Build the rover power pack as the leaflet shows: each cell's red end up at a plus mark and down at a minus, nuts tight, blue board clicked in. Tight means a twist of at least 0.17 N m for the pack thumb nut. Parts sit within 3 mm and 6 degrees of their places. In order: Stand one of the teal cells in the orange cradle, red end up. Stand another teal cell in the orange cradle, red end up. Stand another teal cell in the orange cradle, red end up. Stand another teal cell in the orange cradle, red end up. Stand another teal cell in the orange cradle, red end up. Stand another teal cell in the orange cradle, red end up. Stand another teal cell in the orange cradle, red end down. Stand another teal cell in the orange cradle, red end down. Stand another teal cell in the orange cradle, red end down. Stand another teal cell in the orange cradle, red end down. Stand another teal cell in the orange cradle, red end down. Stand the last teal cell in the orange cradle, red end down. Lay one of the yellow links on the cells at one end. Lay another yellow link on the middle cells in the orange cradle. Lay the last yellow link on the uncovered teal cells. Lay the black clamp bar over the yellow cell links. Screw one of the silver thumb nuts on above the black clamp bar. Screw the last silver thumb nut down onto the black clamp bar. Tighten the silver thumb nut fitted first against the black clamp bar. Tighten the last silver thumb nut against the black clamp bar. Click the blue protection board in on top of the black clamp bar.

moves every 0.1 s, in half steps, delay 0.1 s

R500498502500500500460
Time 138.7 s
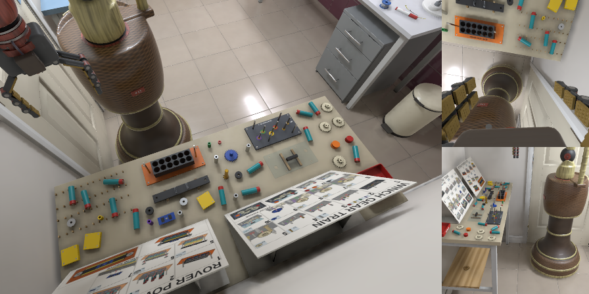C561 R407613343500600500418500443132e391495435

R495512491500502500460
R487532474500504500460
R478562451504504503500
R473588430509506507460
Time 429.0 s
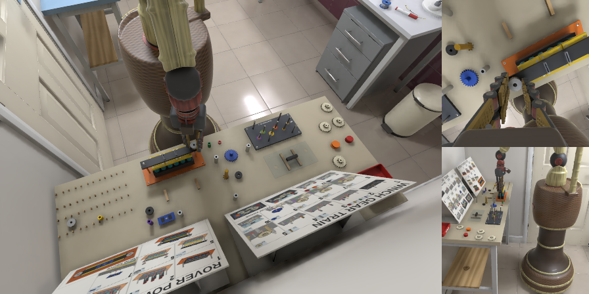C561 R477668346500600499401500515023e461512404

R501498506500616498500
R501498506500616498500
R501498506500614500500
R501498506500614500500
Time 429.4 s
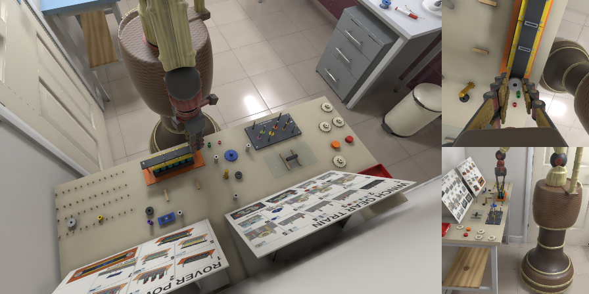C561 R477668346500600500454500589023e461512404

R501498504500616498500
R501498504500616498500
R501498504500616500500
R501498504500614500500
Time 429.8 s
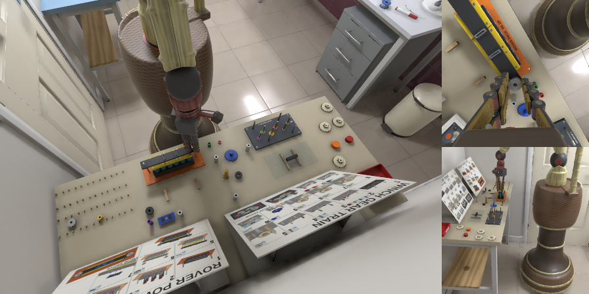C561 R478668346500600500534500594023e462512404

R501498504500614498500
R499498504500608498500
R499498504500570500500
R499498504500528500500
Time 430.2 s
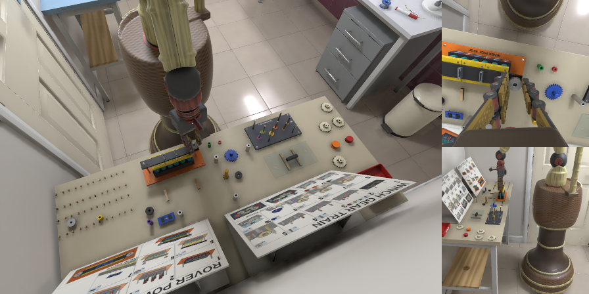C561 R478668346500600500585500552023e461512404

hold
hold
R499498504502498500510
R499498504502498500509
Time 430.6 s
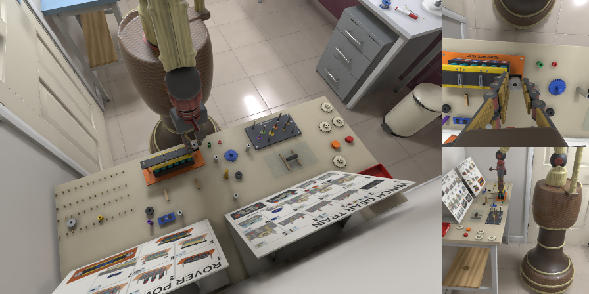C561 R478668346500600499588500547023e461512404

hold
hold
hold
hold
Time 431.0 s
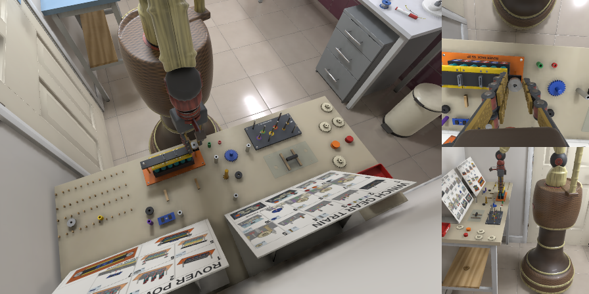C561 R478668346500600500588500548031e461512404

R500496500500492500500
R500496500500454500500
R500496502500412500500
R500498502500388500500
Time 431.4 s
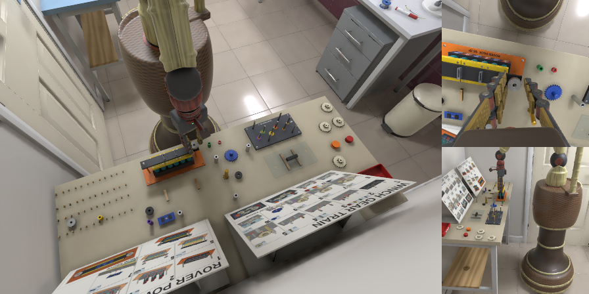C561 R478668346500600500569500573032e462512404

R498498502500384500500
R498496502500384500500
R500496502500384500500
R500496502500384500500
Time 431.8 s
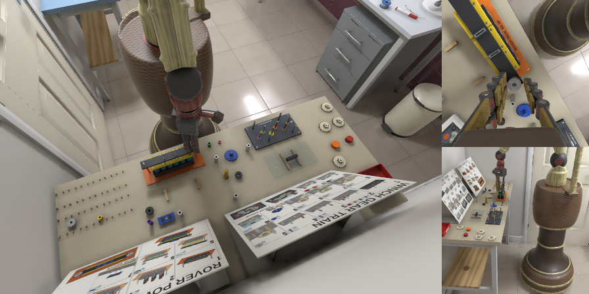C561 R478668346500600500503500600032e462512404

R500498502500384500500
R498498502500384498500
R498498502500384500500
R498496502500384500500
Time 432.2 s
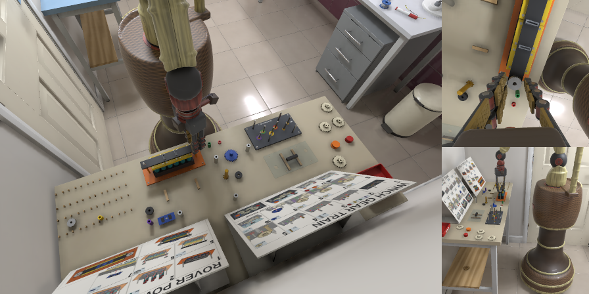C561 R478668346500600500428500569032e462512404

R500496502500384500500
R500496502500386500500
R500498502500386500500
R500498502500384500500
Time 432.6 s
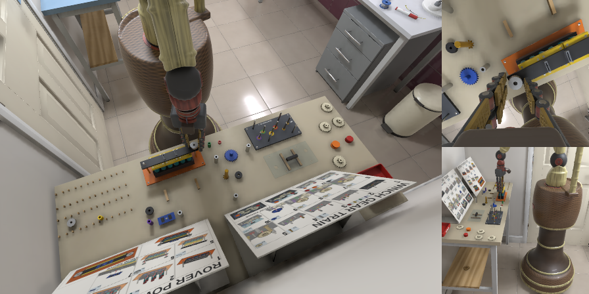C561 R478668346500600500400500493032e461512404

R500498502500384500500
R498496500500384500500
R498496500500384500500
R500498502500384500500
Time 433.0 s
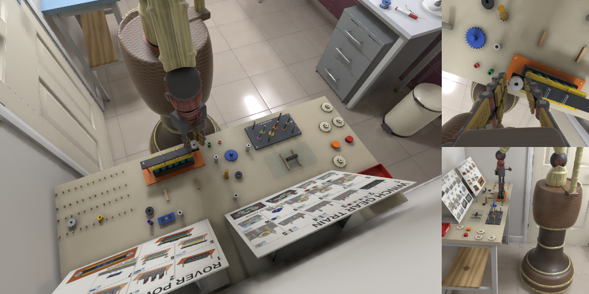C561 R478668346500600500438500421032e461512404

R500498502500384500500
R500496502500384500500
R500496502498384500500
R500496502498384500500
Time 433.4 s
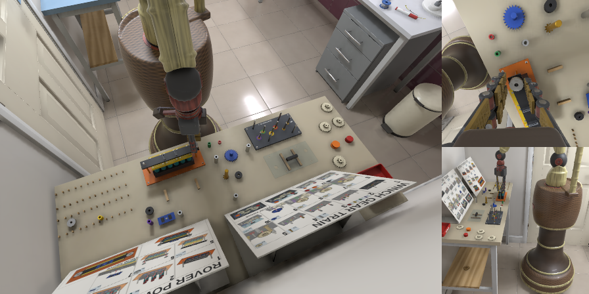C561 R478668346500600501517500401032e461512404

R498498502500384500500
R498498502500384500500
R500498502500384500500
R500496502500384500500
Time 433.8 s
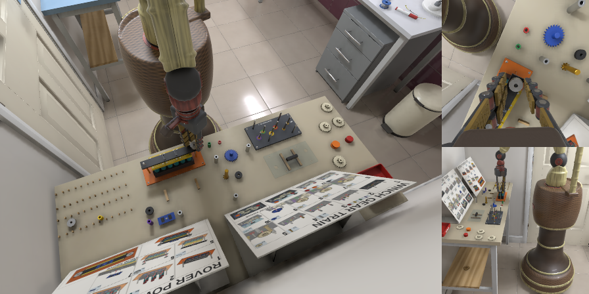C561 R478668346500600500584500446032e461512404

R500496502500392500500
R500496502500432500500
R500498502498474500500
hold
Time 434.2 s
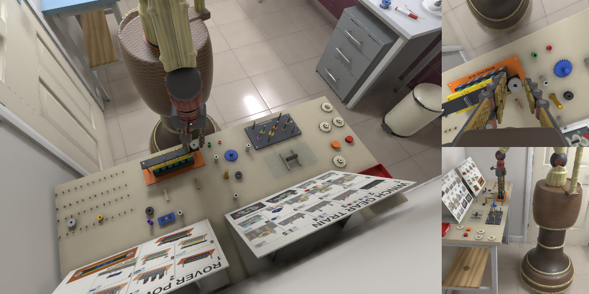C561 R478668346500600500600500505032e462512404

R498498502500500500468
R498496502
hold
R500496502
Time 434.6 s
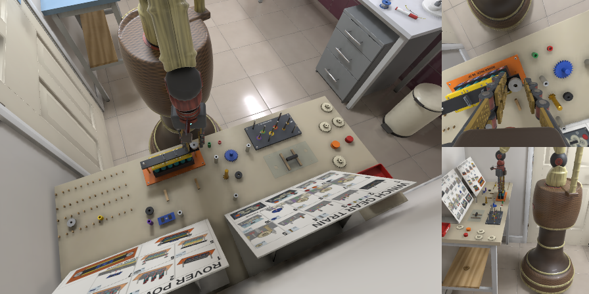C561 R478668346500600500600500506032e461512404

hold
hold
hold
hold
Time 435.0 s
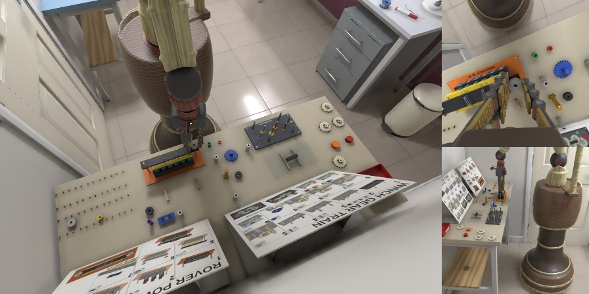C561 R478668346500600500600500505024e461512404

hold
hold
R500498502500508500500
R500498502500546500500
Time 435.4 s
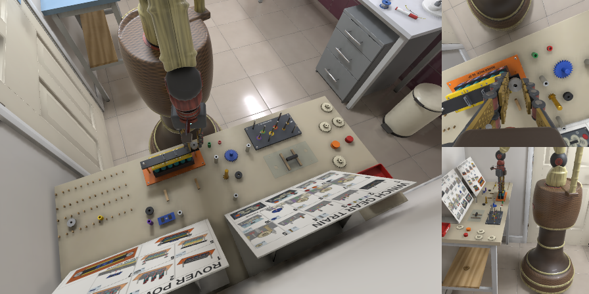C561 R478668346500600500600500504023e462512404

R500498502500588500500
R500498502500610500500
R498498502500616500500
R498498502500616500500
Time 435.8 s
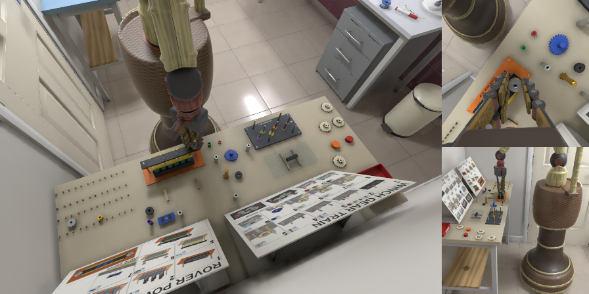C561 R478668346500600500578500437023e462512404

R497498504500616500500
R497498504500616500500
R497498504500616500500
R495498505500616500500
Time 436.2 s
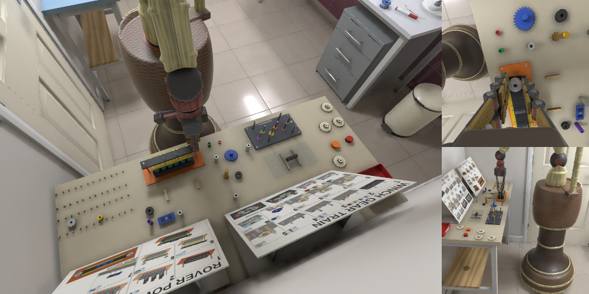C561 R478668346500600500506500400023e462512404

R497498506500616500500
R497498508500616500500
R497498508500616500500
R497498508500616500500
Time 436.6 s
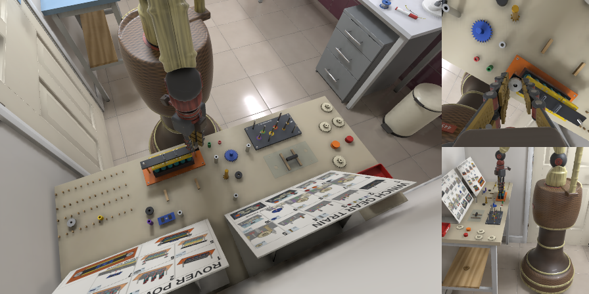C561 R478668345500600499430500428023e461512404

R497498508502616500500
R499498508502616500500
R499498508502616500500
R499498508502616498500
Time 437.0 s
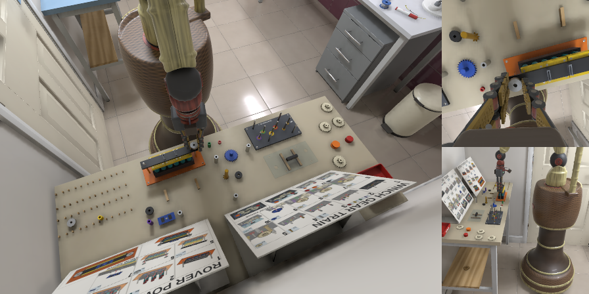C561 R478668345500600499400500493023e461512404

R501498508502616498500
R501498508500616500500
R501498508500616500500
R503498508500616498500
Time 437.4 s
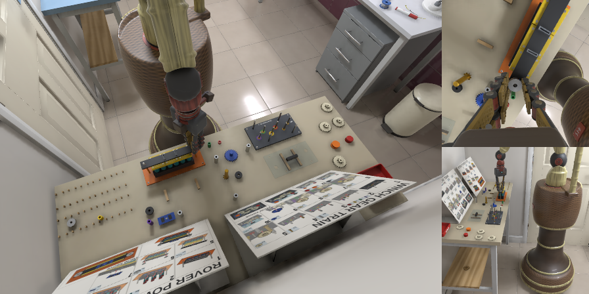C561 R477668346499600499436500577023e462512404

R503498506500616498500
R503498506500616498500
R503498506500616498500
R503498504500616498500
